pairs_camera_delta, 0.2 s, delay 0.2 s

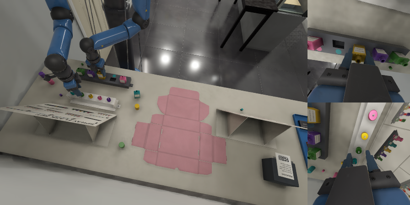R -422 -68 791, -6 43 90, 33 86 -39, 42. L -342 -187 907, -5 44 90, -98 -18 3, 37. Base. Camera 827, 6 -44 -90

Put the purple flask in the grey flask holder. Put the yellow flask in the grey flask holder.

R: position x=+0 y=+0 z=+0 | L: position x=-1 y=+6 z=+13 grip=-9 | base forward=+0 left=+0 turn_left=+0.0
